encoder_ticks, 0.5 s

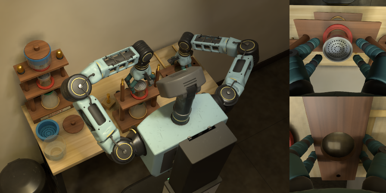R joints 97 64 -116 99 90 -70 35, 468 -332 24, 0 0 -100, 100 -1 0, 83, tips 18 -49 131, 19 51 132, -19 51 132, -19 -49 132. L joints 127 19 -99 108 124 -83 -5, 343 -4 260, 1 -1 -100, 0 100 -1, 64, tips 18 40 131, 19 -40 131, -19 -40 131, -19 40 131. Torso joints 605. Camera -500 546 1671, 46 -32 -83, -50 -87 6
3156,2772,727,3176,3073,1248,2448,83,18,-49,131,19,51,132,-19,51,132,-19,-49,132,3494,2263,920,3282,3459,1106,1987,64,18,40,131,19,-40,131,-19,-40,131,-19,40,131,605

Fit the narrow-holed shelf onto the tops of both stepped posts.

3237,2800,764,3213,3113,1144,2448,68,18,-26,130,19,13,128,-19,14,128,-19,-14,128,3588,2259,971,3122,3565,952,1985,64,18,41,131,19,-41,131,-19,-40,131,-19,40,131,605
